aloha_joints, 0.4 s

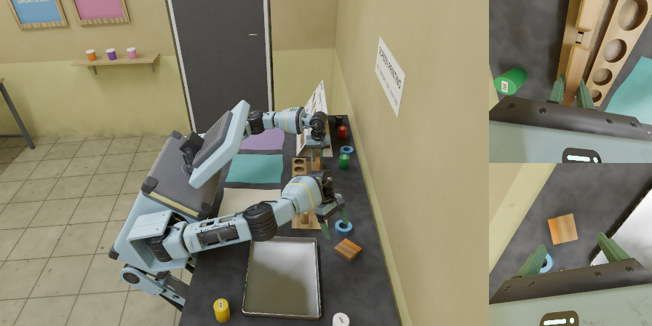R joints 139 0 -106 59 87 -88 99, 664 -41 112, 32 -28 -91, -66 -75 0, 96. L joints 132 51 -92 68 -86 96 -73, 612 431 101, 0 -1 -100, -100 -1 0, 22. Torso joints 306. Base. Camera 518 -1008 1112, -15 80 -58, 99 12 -9
[2.311, 0.890, -1.612, 1.182, -1.505, 1.679, -1.270, 0.20, 2.421, -0.003, -1.850, 1.033, 1.511, -1.541, 1.728, 0.88, 0.306, 0.000, 0.000, 0.000]

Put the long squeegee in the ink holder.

[2.302, 0.891, -1.613, 1.186, -1.508, 1.669, -1.268, 0.00, 2.422, -0.002, -1.850, 1.034, 1.511, -1.541, 1.729, 0.88, 0.306, 0.000, 0.000, 0.000]
